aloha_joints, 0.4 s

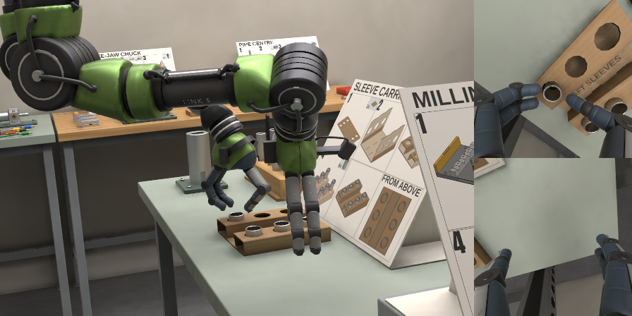R joints 37 -7 99 39 -102 79, 377 -358 961, 0 0 -100, -34 -94 0, 126, tips 0 -75 145, 12 74 147, -12 74 147. L joints -32 -3 85 20 -47 146, 419 -17 898, 0 3 -100, 55 -84 -3, 35, tips 0 27 130, 12 -24 130, -12 -27 131. Torso joints 845. Base. Camera -78 -1244 1284, 37 90 -21, 92 -39 -6
[-0.555, -0.052, 1.478, 0.345, -0.828, 2.542, 0.28, 0.000, 0.027, 0.130, 0.012, -0.024, 0.130, -0.012, -0.027, 0.131, 0.639, -0.114, 1.725, 0.678, -1.784, 1.371, 1.00, 0.000, -0.075, 0.145, 0.012, 0.074, 0.147, -0.012, 0.074, 0.147, 0.845, 0.000, 0.000, 0.000]

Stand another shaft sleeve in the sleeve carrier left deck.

[-0.355, -0.152, 1.729, 0.356, -0.988, 2.522, 0.31, 0.000, 0.029, 0.129, 0.012, -0.027, 0.130, -0.012, -0.028, 0.131, 0.639, -0.114, 1.725, 0.678, -1.784, 1.371, 1.00, 0.000, -0.076, 0.146, 0.012, 0.073, 0.147, -0.012, 0.074, 0.147, 0.845, 0.000, 0.000, 0.000]
